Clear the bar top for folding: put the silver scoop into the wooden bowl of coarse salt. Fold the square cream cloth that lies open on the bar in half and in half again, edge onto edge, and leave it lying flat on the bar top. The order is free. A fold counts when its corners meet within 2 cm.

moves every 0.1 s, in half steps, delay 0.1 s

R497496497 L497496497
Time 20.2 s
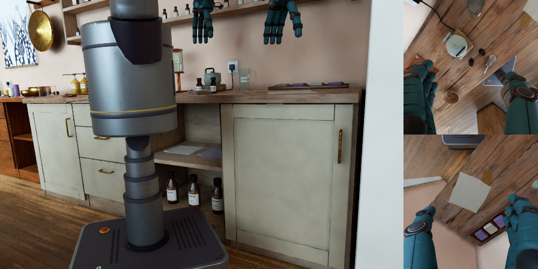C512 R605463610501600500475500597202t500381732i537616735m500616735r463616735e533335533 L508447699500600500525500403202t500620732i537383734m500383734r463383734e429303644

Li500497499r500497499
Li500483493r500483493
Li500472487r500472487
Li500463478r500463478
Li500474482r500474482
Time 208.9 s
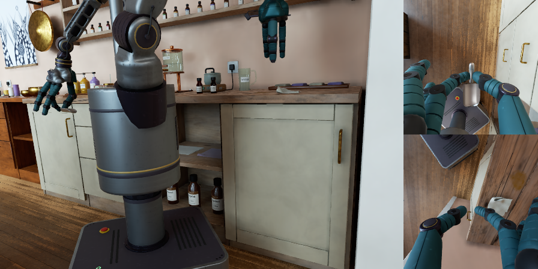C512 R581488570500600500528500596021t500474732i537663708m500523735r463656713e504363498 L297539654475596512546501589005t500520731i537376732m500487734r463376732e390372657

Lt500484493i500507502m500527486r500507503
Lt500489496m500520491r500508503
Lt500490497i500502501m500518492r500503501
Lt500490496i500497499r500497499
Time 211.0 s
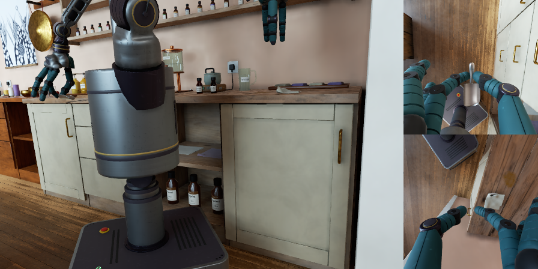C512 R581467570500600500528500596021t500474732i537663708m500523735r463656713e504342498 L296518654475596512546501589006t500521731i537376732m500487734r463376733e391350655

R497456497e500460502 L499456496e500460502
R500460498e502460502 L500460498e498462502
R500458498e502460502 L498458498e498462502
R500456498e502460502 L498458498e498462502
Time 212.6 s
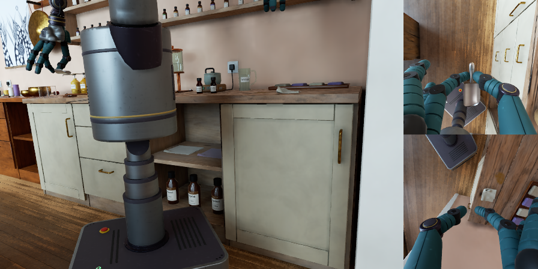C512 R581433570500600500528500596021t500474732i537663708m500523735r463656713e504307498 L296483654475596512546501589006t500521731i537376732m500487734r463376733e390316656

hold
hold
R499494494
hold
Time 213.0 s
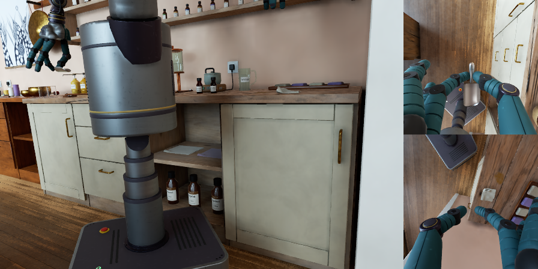C512 R581432570500600500528500596021t500474732i537663708m500523735r463656713e505306498 L297482654475596512546501589006t500521731i537376732m500487734r463376733e390315657

hold
L516498515
L537498537500500502500
L557500555501500504500t500487495m500520491
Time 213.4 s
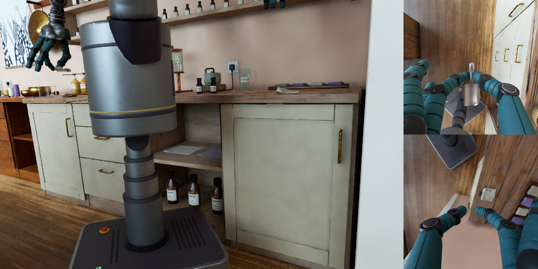C512 R581431570500600500528500596021t500474732i537663708m500523735r463656713e504306498 L299482656475596512546501589006t500521731i537376732m500487734r463376733e393313655

L570500566503500503500t500485493m500524488
L575500571503500503500t500482492m500528486
L574498574503502503500t500479491m500532483
L571500570502502502500t500477489m500536480
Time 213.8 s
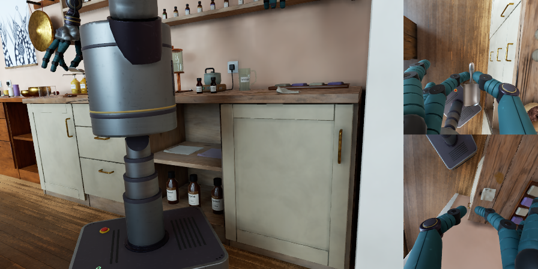C512 R581431570500600500528500596021t500474732i537663708m500523735r463656713e504306498 L312482669472595513546501589005t500520731i537376732m500487734r463376733e399309651

L568500565504500501500t500475488m500539478
L552498550t500476489m500537480
L533494530504502499500t500475488m500539478
L522492518
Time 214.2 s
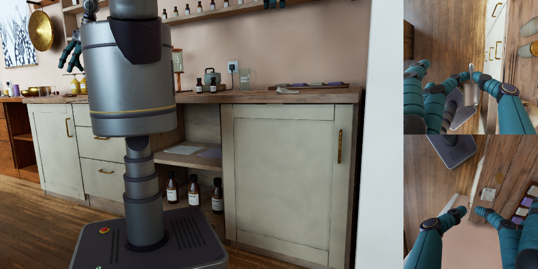C512 R581431570500600500528500596021t500474732i537663708m500523735r463656713e504306498 L325483683469594514545502589005t500520731i537376732m500487734r463376733e404306648

R497496497 L520492514
L522494516502500500500t500480491i500503502m500532483r500503501
L522496516t500485494i500508503m500525488r500507503
L522498516t500490496i500506503m500518492r500506502e508500500
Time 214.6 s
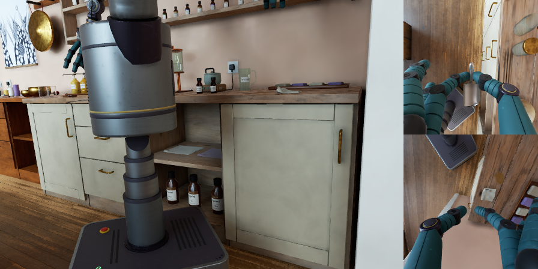C512 R581431570500600500528500596021t500474732i537663708m500523735r463656713e504306498 L330483687469594515546501589005t500520731i537376732m500487734r463377733e406305647

L520496516i500501500r500501500e509500502
L517496513i500497499r500497499
L521496512502500500500t500488495i500496498m500520490r500495498
L519498510t500485494i500496498m500524488r500496498
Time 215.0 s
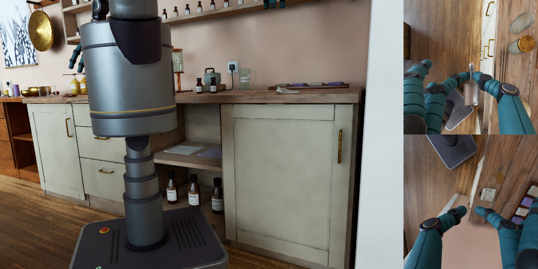C512 R581431570500600500528500596021t500474732i537663708m500523735r463656713e504306498 L336483691469594515546501589006t500521731i537380734m500487734r463380734e409305647

L519496510t500489496i500499499m500518492r500499499
L519496512500500502500i500499500r500499500
L519498512i500499500r500499500
L519498510t500488495m500520491
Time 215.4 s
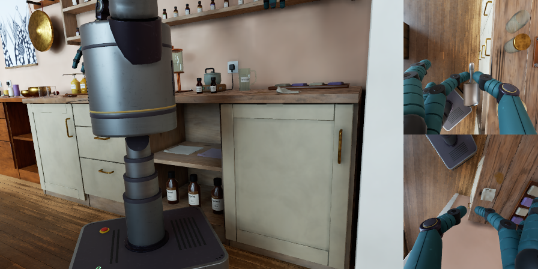C512 R581431570500600500528500596021t500474732i537663708m500523735r463656713e504306498 L340484694468593516546501589006t500521731i537377733m500487734r463377733e414306649

L519498510i500499500
L521498512502502502500m500519491
L532498515
L546498523i500501500
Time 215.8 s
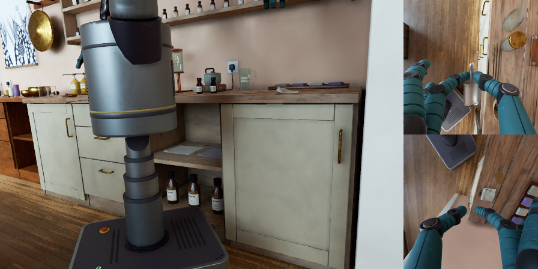C512 R581431570500600500528500596021t500474732i537663708m500523735r463656713e504306498 L344484697467593517546501589006t500521731i537376733m500487734r463377733e419306651

L554498529502500502500
L563498533503500503500t500485494m500524489
L578500536503500503500t500482492i500499499m500528486r500499500
L591502541503500503500t500479491m500532484
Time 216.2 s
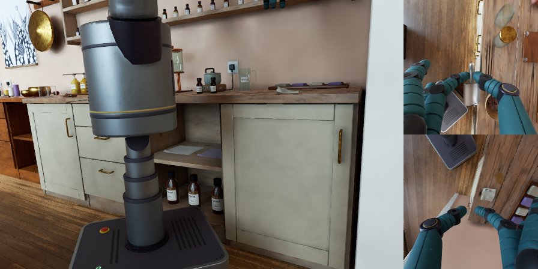C512 R581431570500600500528500596021t500474732i537663708m500523735r463656713e504306498 L357484705465592518546500589006t500521731i537377733m500487734r463376733e435309655

L597504542503502503500t500477490m500535481
L595510542503502503500t500474488m500539478
L591522541503502503500
L580540536503502503500
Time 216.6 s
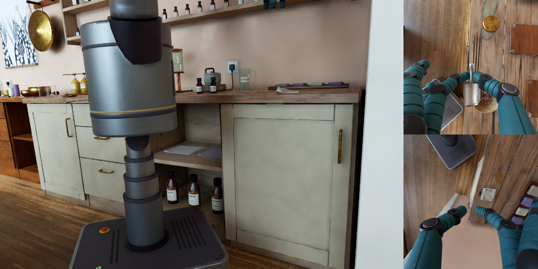C512 R581431570500600500528500596021t500474732i537663708m500523735r463656713e504305497 L375486713462591519545500589005t500520731i537376732m500487733r463375732e455314656

L558556530
L537560520502502502500
L521548514
L513528503
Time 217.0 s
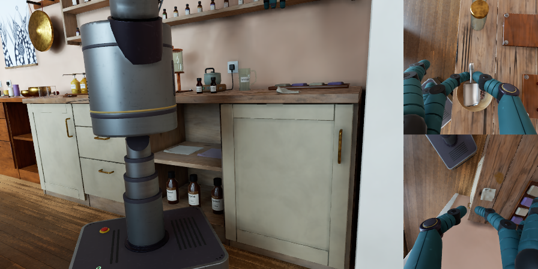C512 R581431570500600500528499596021t500474732i537663708m500523735r463656713e504305497 L390499721458589519545502589005t500520731i537376732m500487733r463375733e473330665

hold
L497496497
Lt500476489i500501501m500537480r500501500
Lt500481492i500504502m500530485r500504501
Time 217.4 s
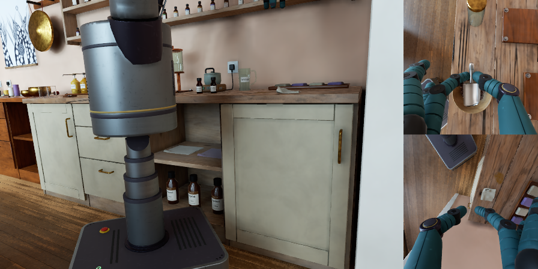C512 R581431570500600500528500596021t500474732i537663708m500523735r463656713e504305497 L391502722459589520546501589005t500520731i537376732m500487733r463376733e470329666

Lt500486494i500508504m500523489r500507502
R499498496 Lt500490496i500505502m500517492r500505502
Li500499500r500499500
Li500496498r500497499
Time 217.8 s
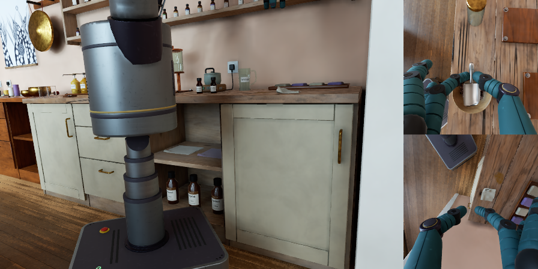C512 R581431570500600500528500596021t500474732i537663708m500523735r463656713e504306497 L391502722460589520546500589005t500520731i537382735m500487734r463382734e469329667

R497496497 Li500496498r500496498
L498496498
hold
L500496498i500498499r500498500
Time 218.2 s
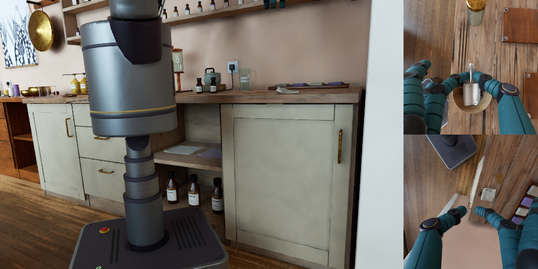C512 R581431570500600500528500596021t500474732i537663708m500523735r463656713e504305497 L391502722460589520546500589006t500521731i537378733m500487734r463377733e469329667

L505506497
L513518495
L514524497
L512524497t500486495m500522490
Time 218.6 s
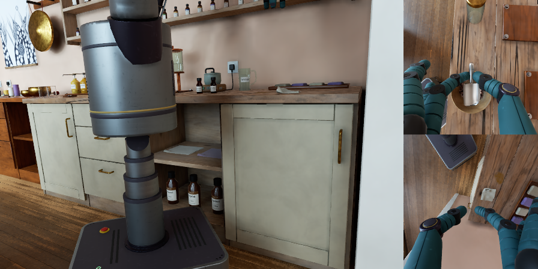C512 R581431570500600500528500596021t500474732i537663708m500523735r463656713e504305497 L393505722460589520546501589006t500521731i537376732m500487734r463376733e470330668

L505520497t500484493m500526487r500500499
L499516496t500481492m500530485
L497508497t500478490m500533482
L500500498t500476489m500537480
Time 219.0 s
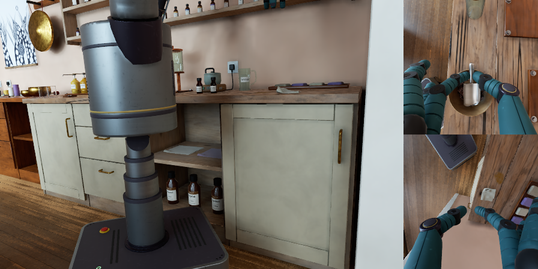C512 R581431570500600500528500596021t500474732i537663708m500523735r463656713e504305497 L394510722459589520546501589005t500520731i537376732m500487734r463376732e471334671

Lr500501501
Lt500481492i500504502m500530485r500504502
Lt500486494i500508503m500522489r500508504
Lt500490496i500505502m500517492r500505502
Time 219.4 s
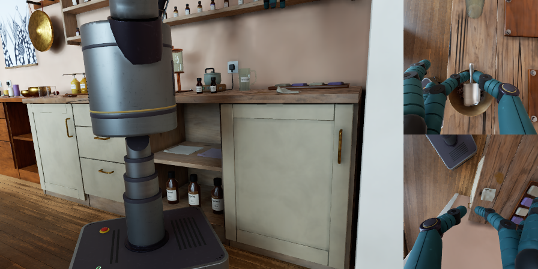C512 R581431570500600500528500596021t500474732i537663708m500523735r463656713e504305497 L394510722460589520546500589005t500520731i537378733m500487734r463378733e470334672

Li500499500r500501500
Lt500489496i500496499r500496498
L499500496
L497504497i500498499r500496499
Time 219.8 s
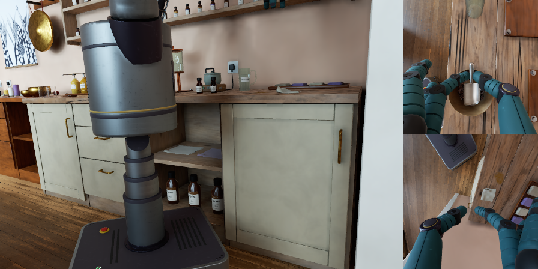C512 R581431570500600500528500596021t500474732i537663708m500523735r463656713e504305497 L394510722460589520546500589006t500521731i537378733m500487734r463379733e469334672

L497508497
L499508496
L497508497
L499506496
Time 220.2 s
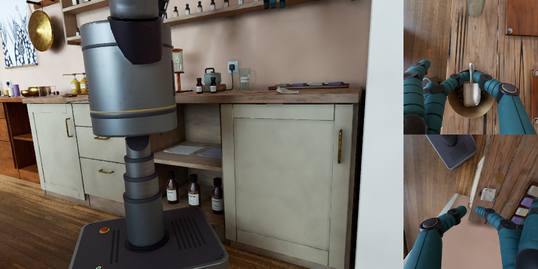C512 R581431570500600500528500596021t500474732i537663708m500523735r463656713e504305497 L394512722460589520546500589006t500521731i537377733m500487734r463376733e469335673

L499494496t500487495i500498499m500520491r500499499
Lt500486495m500522490
Lt500486494
hold
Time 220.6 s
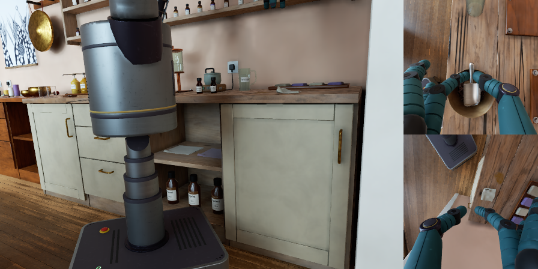C512 R581431570500600500528500596021t500474732i537663708m500523735r463656713e504305497 L394512722460589521546500589006t500521731i537376732m500487734r463376732e468335674

hold
hold
Lt500489496i500501501m500517492r500501500
hold
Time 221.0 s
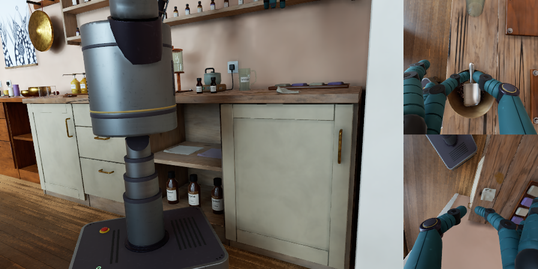C512 R581431570500600500528500596021t500474732i537663708m500523735r463656713e504305497 L394512722460589520546500589006t500521731i537376732m500487734r463376732e468335674

Li500501500
Lt500492497m500512495
Lt500498499i500499500m500504499
Lt500501500i500499500m500499500
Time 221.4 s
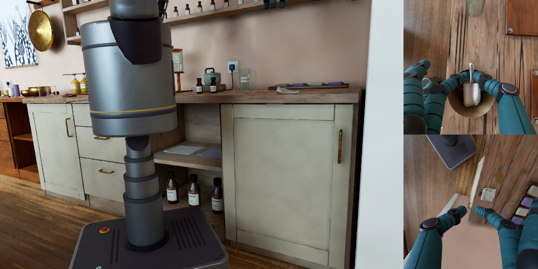C512 R581431570500600500528500596021t500474732i537663708m500523735r463656713e504305497 L394512722460589520546500589007t500521731i537376732m500486734r463377732e468335674

Lt500501500m500499500
Lt500502500m500498500
Lt500503500
Lt500505500i500480490m500492500r500482491
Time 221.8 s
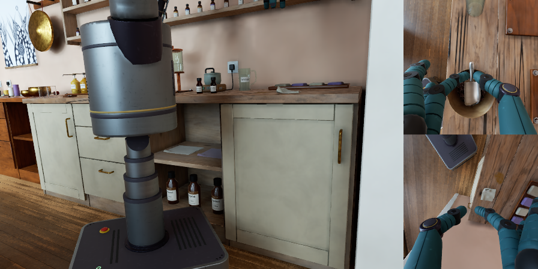C512 R581431570500600500528500596021t500474732i537663708m500523735r463656713e504305497 L394512722460589520546500589011t500523732i537376732m500484734r463377732e468335674

Lt500503500i500474486r500473485
Li500470481
Li500483488r500481487
Li500488490r500486489
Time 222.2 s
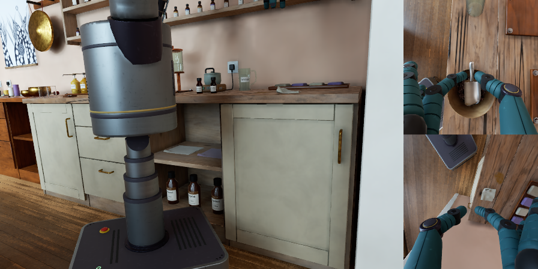C512 R581431570500600500528500596021t500474732i537663708m500523735r463656713e504305497 L394512722460589520546500589021t500526732i537344714m500477734r463349717e468335674

Li500493493m500499500r500488491
Li500494495r500493494
Lr500497497
Lt500501500r500499499
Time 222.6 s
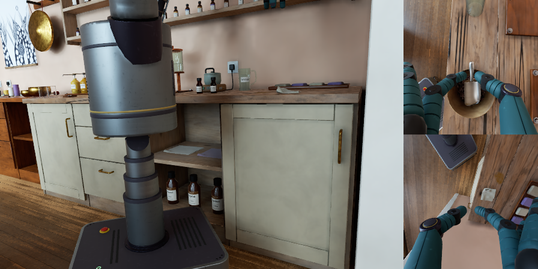C512 R581431570500600500528500596021t500474732i537663708m500523735r463656713e504305497 L394512722460589520546500589021t500526732i537340710m500476734r463337708e468335674

Li500496496
hold
Li500497497
Li500495495
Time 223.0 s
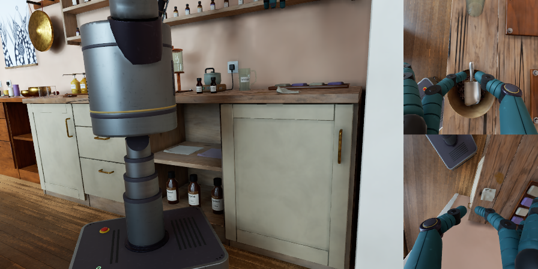C512 R581431570500600500528500596021t500474732i537663708m500523735r463656713e504305497 L394512722460589520546500589022t500526731i537340710m500476734r463336707e468335674

Li500495495
hold
Li500495495
hold
hold
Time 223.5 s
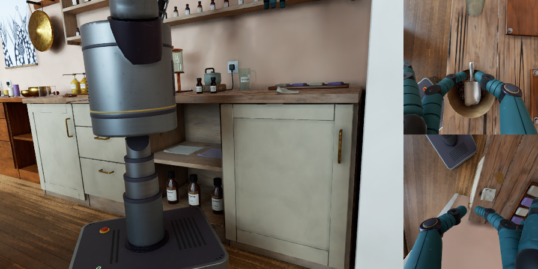C512 R581431570500600500528500596021t500474732i537663708m500523735r463656713e504305497 L394512722460589520546500589022t500526731i537340710m500476734r463336707e468335674

hold
hold
hold
hold
hold
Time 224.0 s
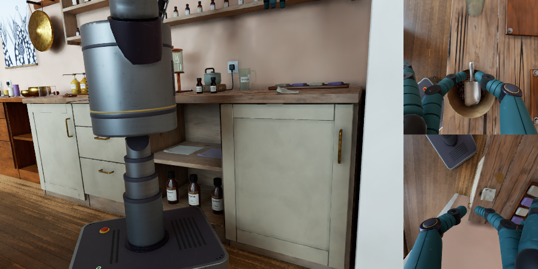C512 R581431570500600500528500596021t500474732i537663708m500523735r463656713e504305497 L394512722460589520546500589022t500526731i537340710m500476734r463336707e468335674

hold
hold
hold
hold
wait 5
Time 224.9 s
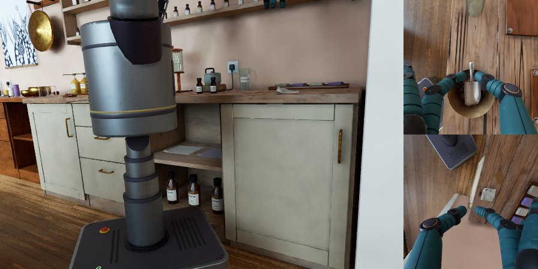C512 R581431570500600500528500596021t500474732i537663708m500523735r463656713e504305497 L394512722460589520546500589022t500526731i537340710m500476734r463336707e468335674

hold
hold
hold
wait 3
R510514508t500496500m500504500 L498482498
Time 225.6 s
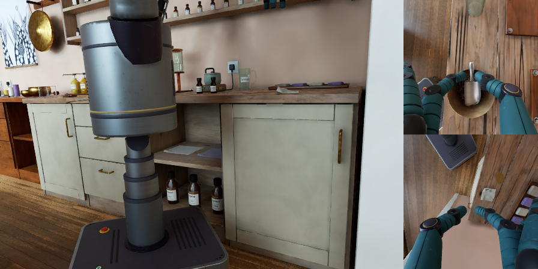C512 R581431570500600500528500596021t500474732i537663708m500523735r463656713e504305497 L394512722460589520546500589022t500526731i537340710m500476734r463336707e468335674

R525534519t500491500m500509500 L498468498
R539554530 L500458498
R549564536t500494500 L498452498
R550570540 L494442499500500500500
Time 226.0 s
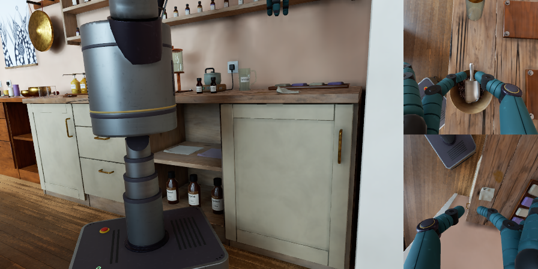C512 R589442577499600500528501596038t500466732i537663708m500532735r463656713e514312506 L394504722460590521546500589022t500527732i537340710m500476734r463336707e470330667

R550570540 L489434498497500497500
R550570542 L484422491493498489500
R550568542 L480410484490498484500
R550568542 L476404477489500478500
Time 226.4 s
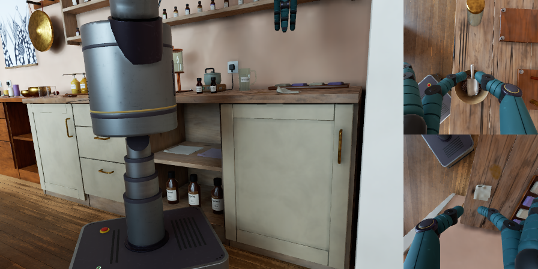C512 R600458586498600499528502596039t500465732i537663708m500532735r463656713e527324518 L392488720468593517546500589022t500527732i537340710m500476734r463336707e465318656

R552570542 L471404470487502476500e424436443
R552572542 L457414454485504477500e421446450
R552572542 L447430438485504481500e430460460
R552572542 L439452428488506484500e440472470
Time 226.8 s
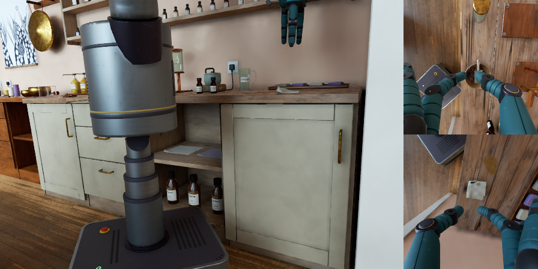C512 R611474596497600499528502596039t500465732i537663708m500532735r463656713e538339529 L385470711485598509549499587022t500527732i537340710m500476734r463336707e447305643

R552574540 L433470419489510488500
R547578537 L430480415490510490500
R542580534 L430482415490510490500
R529580522 L435484418490510492500e480502511
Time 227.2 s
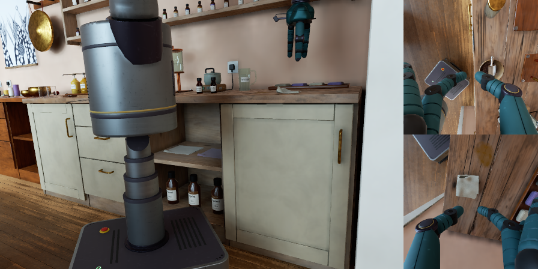C512 R621489604497600499528502596039t500465732i537663708m500532735r463656713e544353537 L373466696494600505555499583022t500527732i537340710m500476734r463336707e439302639

R515576511 L440484425490508494500e497510525
R507558503 L454486441493506495500e502512528
R502538500503500495500 L469490460493504497500e501510524
R500514498 L483494477e503508516
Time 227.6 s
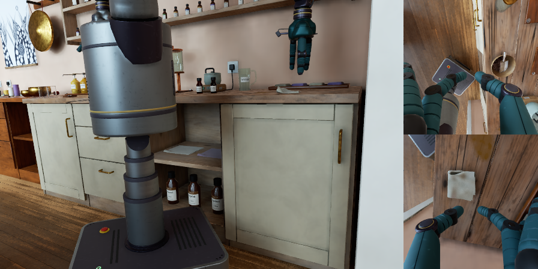C512 R624504607499600499528501596039t500465732i537663708m500532735r463656713e549366543 L363463683500600503561498579022t500527732i537340710m500476734r463336707e436302641

Le506506509
L499496496498500500500
R497498497
L497498497
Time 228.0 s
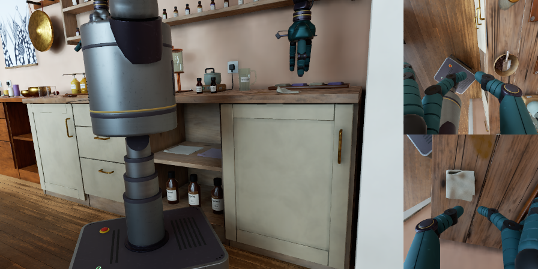C512 R624506607500600500528500596039t500465732i537663708m500532735r463656713e549366542 L362463681500600501561499579022t500527732i537340710m500476734r463336707e436303643

Rt500503500m500497500
R500494498500508500500t500505500m500494500
R498496498500518500500t500505500
R496498499500526500500t500505500m500494500
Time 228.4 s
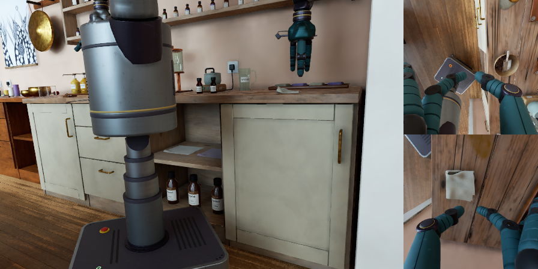C512 R624506607500600500535500594031t500468732i537663708m500528735r463656713e549365543 L361463681500600501561500579022t500527732i537340710m500476734r463336707e436303643

R496498499500530500500t500505500
R496498499500532500500t500503499m500495498r500507493
R494498499500534500500t500510497i500497502m500484494r500504497
R495498497500534500500t500502499i500501499m500497499r500508493
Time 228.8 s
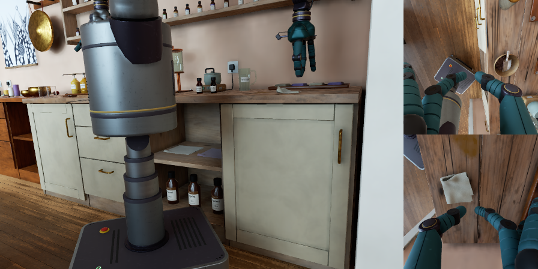C512 R623506607500600500554500584021t500473731i537663708m500522734r463656713e548365544 L361463681500600501561500579022t500527732i537340710m500476734r463336707e436303643

R495496497500532500500t500507498i500499501m500491497r500504497
R496496499500532500500t500497502i500506494m500508504r500506494
R496498499500534500500m500507503r500504496
R494498499500534500500i500505495
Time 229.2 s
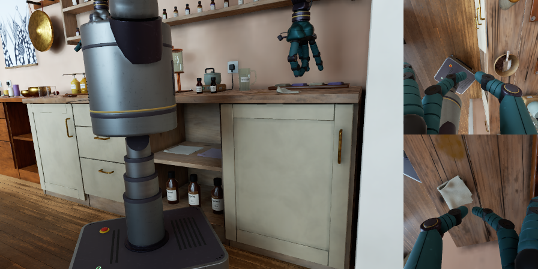C512 R623506607500600500576500564016t500476731i537659711m500520734r463663708e546364547 L361463681500600501561500579022t500527732i537340710m500476734r463336707e436303643

R495498497500532500500i500504496
R496498499500532500500i500504496
R496498499500532500500
R496498499500532500500i500504496
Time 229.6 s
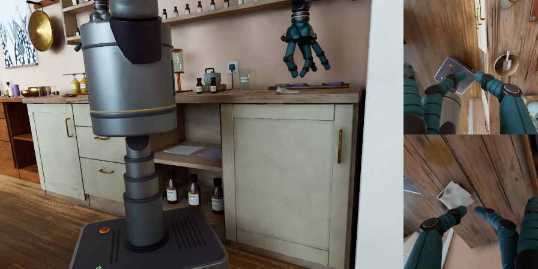C512 R622507607500600500590500543020t500474732i537657713m500523735r463664707e544363550 L361463681500600501561500579022t500527732i537340710m500476734r463336707e436303643

R493498497500534500500i500504496
R495498497500534500500i500504496
R496498499500532500500i500508493
R496498499500532500500i500509492
